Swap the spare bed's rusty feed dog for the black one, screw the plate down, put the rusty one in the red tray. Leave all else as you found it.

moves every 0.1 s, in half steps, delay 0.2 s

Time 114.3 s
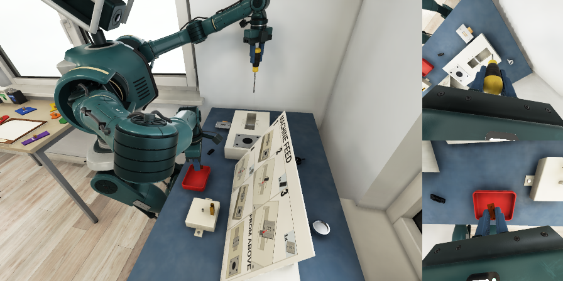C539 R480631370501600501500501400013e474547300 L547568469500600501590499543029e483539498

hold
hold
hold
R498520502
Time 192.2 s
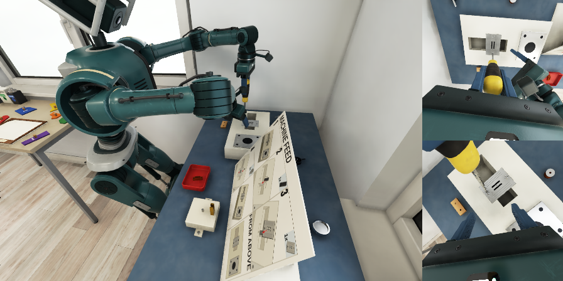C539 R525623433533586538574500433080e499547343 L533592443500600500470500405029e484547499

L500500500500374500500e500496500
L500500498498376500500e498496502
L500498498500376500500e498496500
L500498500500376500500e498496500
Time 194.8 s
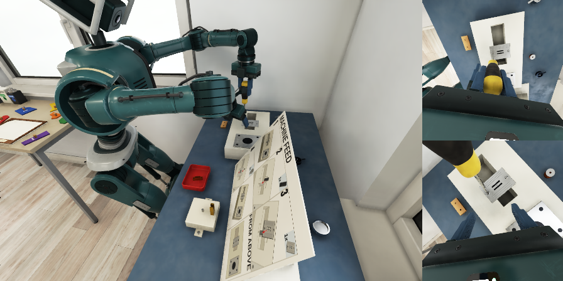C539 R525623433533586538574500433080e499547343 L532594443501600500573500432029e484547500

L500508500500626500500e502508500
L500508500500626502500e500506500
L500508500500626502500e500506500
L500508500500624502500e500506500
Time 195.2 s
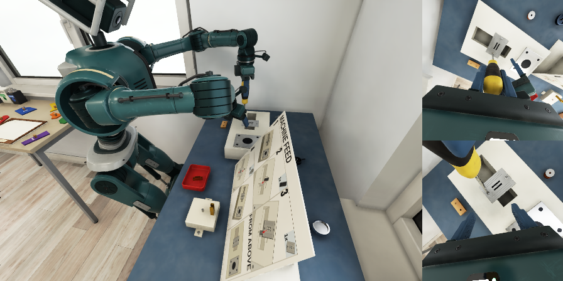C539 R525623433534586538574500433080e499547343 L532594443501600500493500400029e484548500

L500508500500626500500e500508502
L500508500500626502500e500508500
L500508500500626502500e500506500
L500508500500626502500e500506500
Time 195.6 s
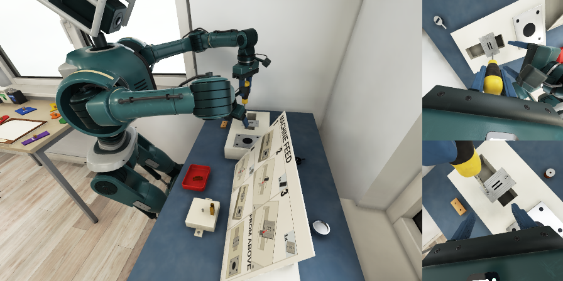C539 R525623433533586538574500433080e499547343 L533594443501600500418500442029e484549500

L500508500500626502500e500506500
L500508500500626502500e500506500
L500508500500626502500e500506500
L500508500500626502500e500506500
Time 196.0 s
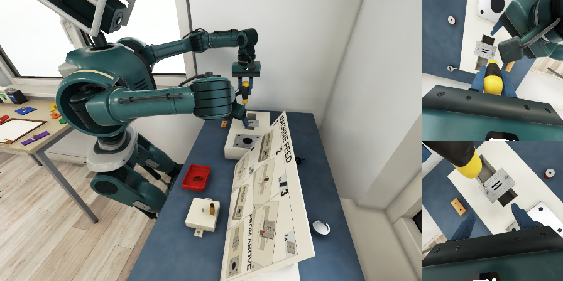C539 R525623433533586538574500433080e499547343 L533594443500600500404500527029e484549499

L498508500500626502500e500504500
L498506500500618502500
L500498500500576502500
L500488502500522502500
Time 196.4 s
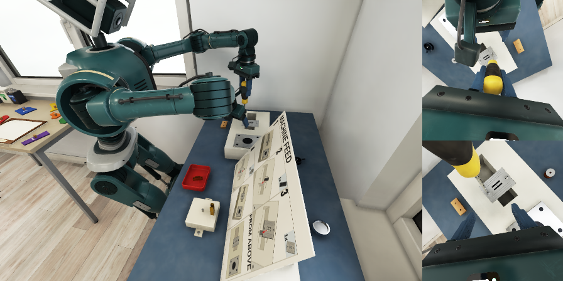C539 R525623433533586538574500433080e498547343 L533594443500600500461500592029e484550499

L498488502500458500500
L498492500500406500500
L500498500500382500500e500494500
L502498500500376500500e500490500
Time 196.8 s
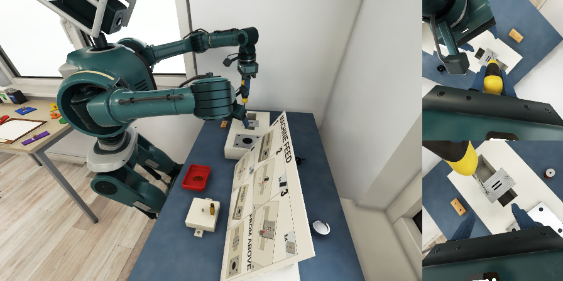C539 R525623433533586538574500433080e498547343 L532592443500600500480500598029e484549499

L500498500500376500500e500492500
L498500498500376500500e500498500
L500500500500376500500e500498500
L500500500500376500500e500496500
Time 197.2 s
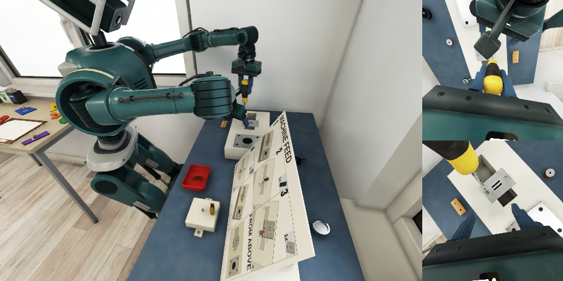C539 R525623433533586538574500433080e499547343 L533592443500600500413500549029e484548499

L500500500500376500500e500498500
L500500500500376500500e500498500
L500500498500376500500e500496498
L500500498500376500500e500496498
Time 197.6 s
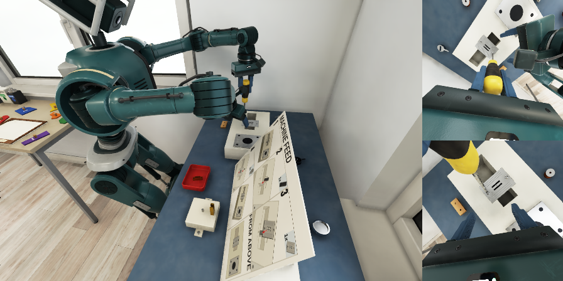C539 R525623433533586538574500433080e499547343 L533592443500600500407500463029e484548499

L500500500498376500500e500496500
L500498500498376500500e498496504
L500498500500376500500e498496502
L500500500500376500500e500494500
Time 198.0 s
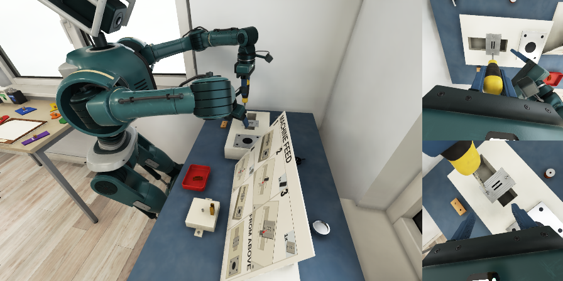C539 R525623433533586538574500433080e499547343 L533592443500600500470500405029e483547499

L500500500500374500500e500496500
L500498500500376500500e500494498
L500500500500376500500e500494498
L500500500500376500500e500494498
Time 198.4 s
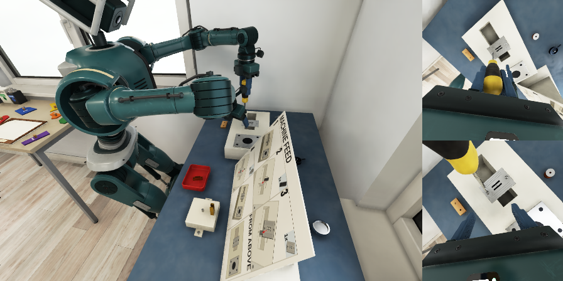C539 R525623433533586538574500433080e499547343 L532592443501600500555500417029e483546499

L500498500500376500500e500494500
L500500502500382500500e500496500
L500500500500424500500
L500500500500470500500
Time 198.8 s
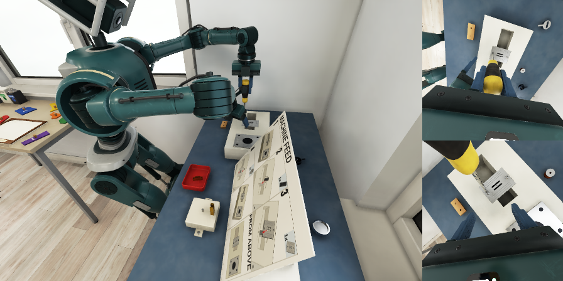C539 R525623433533586538574500433080e499547343 L532592443500600501599500490029e483545499

hold
hold
L500508500
L500516498500508500500
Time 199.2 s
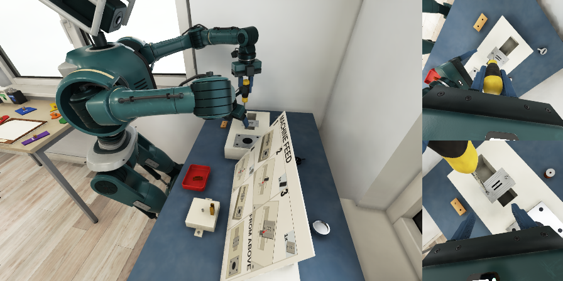C539 R525623433533586538574500433080e499547343 L532592443500600501597500524029e483545499

L500514498500546500500
L500506498500588500500
L500504500500612500500e500504502
L500504500500618500500e500504502
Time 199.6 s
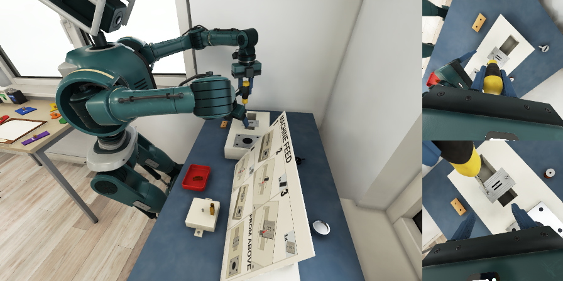C539 R525623433533586538574500433080e499547343 L532594443500600501599500511029e483546499

L500504500500620500500e500504500
L500504500500618500500e500506500
L500504500498618500500e500506502
L500504500498618500500e500506504
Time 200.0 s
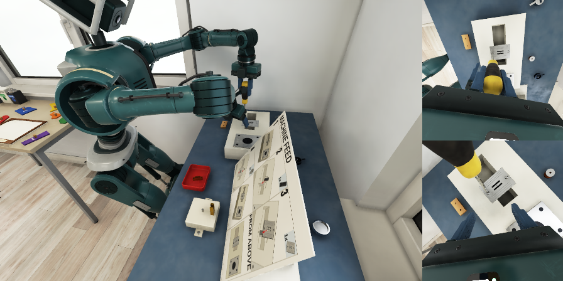C539 R525623433533586538574500433080e499547343 L532594443501600501576500435029e484547499

L500504500500618500500e500506502
L500504498500618500500e500506500
L500504498498618500500e500508502
L500504500498620502500e500506502
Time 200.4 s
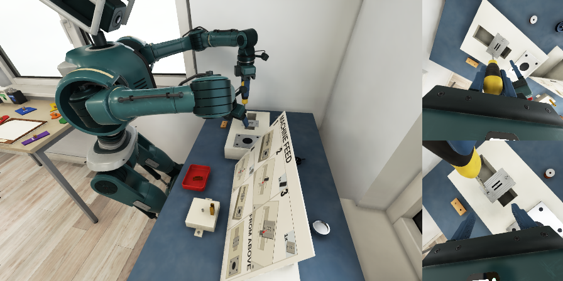C539 R525623433533586538574500433080e499547343 L532594443501600500503500400029e484547500

L500504500498620502500e500504500
L500504498500620500500e500506500
L500506498500620500500e500508500
L500506498498618500500e502506500
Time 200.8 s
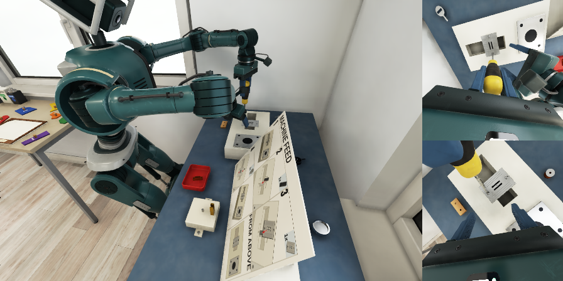C539 R525623433533586538574500433080e499547343 L533594443500600500428500431029e484548499

L500506500498604502500e500506500
L500506498500586502500e500504500
L500504498500564500500
L498504498500548500500
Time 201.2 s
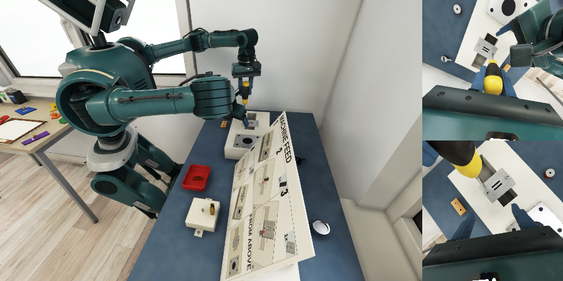C539 R525623433533586538574500433080e499547343 L533594443500600500400500502029e484549499

L500504500498530500500
hold
hold
hold
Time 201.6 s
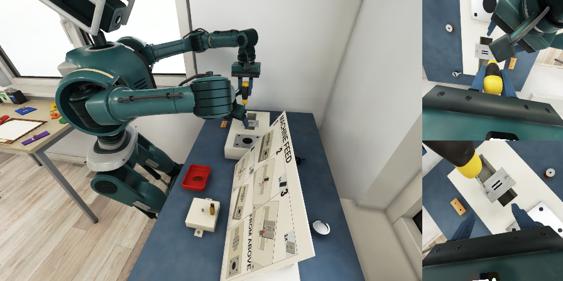C539 R525623433533586538574500433080e499547343 L533594443500600500406500533029e484549499

R480486478497520512503 L500498498500494500500
R455472457493540525495 L500492498500484500500
R433458439489556533500 L498482498500480500500
R422454432488564538494 L498472500500486500500
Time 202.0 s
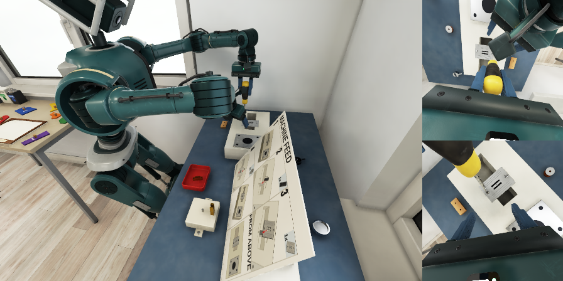C539 R524622431532588536571502430082e498546342 L533594443500600500405500532029e484549499

R418452428488568541500 L500464502500492500500
R418452428488568541500 L500456496498494502500
R418450428489570543500e475466458 L492450483494486505500
R420448426491572545494e470470447 L482448464491472511500e504474477
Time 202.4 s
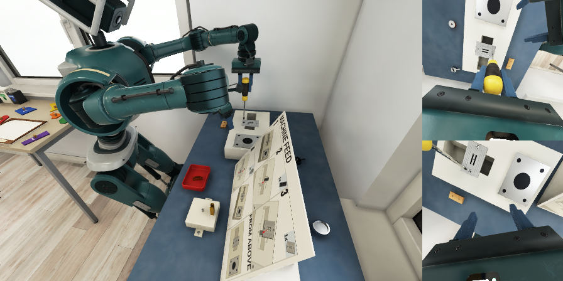C539 R509613418520596517533510406072e496539336 L533589443500600500403500523029e484547499

R437442422499576546500 L469466435484448520500e507488471
R461440416509580547497 L460486410477430527500e509506473
R493442414521582544500 L455504398473420531500e508526483
R521442417530580539497 L455502396471418531500e507528491
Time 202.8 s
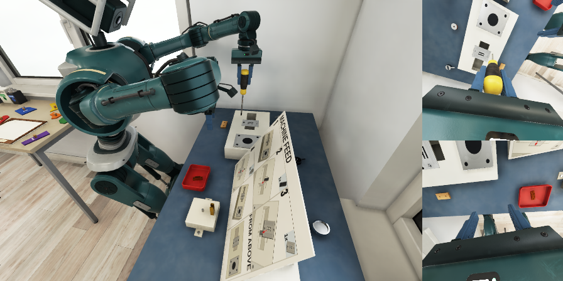C539 R494602403496600509480508402066e489533324 L529579436493599492400493502029e485543495

R540442419534578535500 L456502394471416533500e504530498
R546444423536576532497 L460502392469416533500e502530502
R550444424536576532500 L462502393469416531500
R551446428535572530500 L463500395471416531500
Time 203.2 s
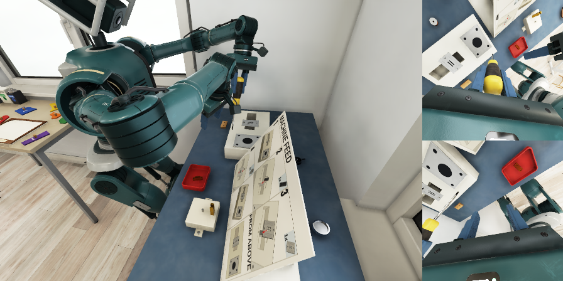C539 R496590385480591535428511431060e471540300 L520580414484593466418468452029e486548492

R544454437529562527500 L463500397471416531500
R535466450522548520500 L465500399471420531500
R521480472513528511500 L471500415475430527500
R507494491504510504503 L479500432478446520500e503488488
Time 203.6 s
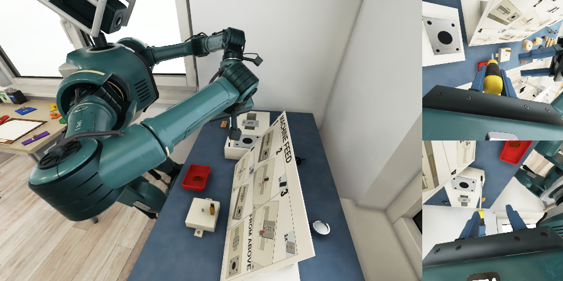C539 R506579370488575565403504478057e455547288 L512580393493580441468442425029e486553492

R502500500500502500500 L488500463487470511500e501488494
R500502502500500500495 L495500487494488505500
hold
hold
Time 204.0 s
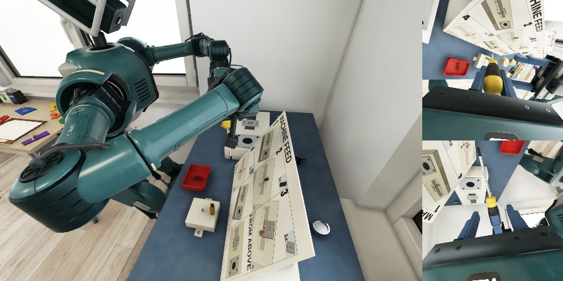C539 R509577366493571570400500490060e451548286 L508580379507571430506429430029e487552490

hold
hold
hold
R499512512500500500496
R499524524500500500492
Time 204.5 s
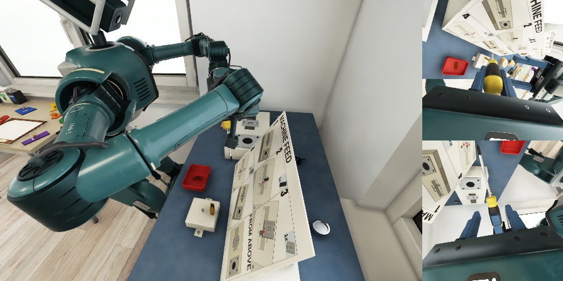C539 R509577367493571571400500490055e451548286 L507581378508570429507429430029e487552490

R497530528
R497528526500500500497
R497526526
R497524525
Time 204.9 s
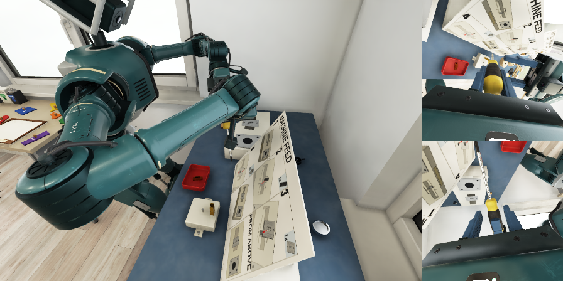C539 R508582371493571570400500490044e453548287 L507581378508570429507429430029e487552490

R500516514
hold
R500500500
R500500500500500500460
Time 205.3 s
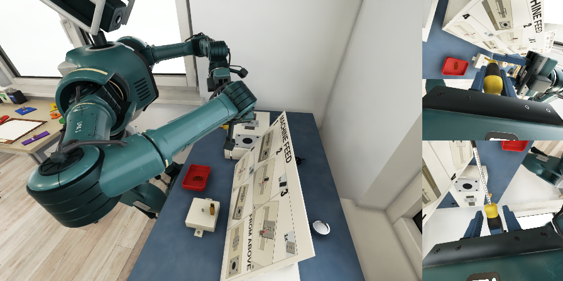C539 R508586375493571570401500490044e455549288 L507581378508570429507429430029e487552490

R500500500500500500460
R500500500500500500460
R498500500500500500465
hold
hold
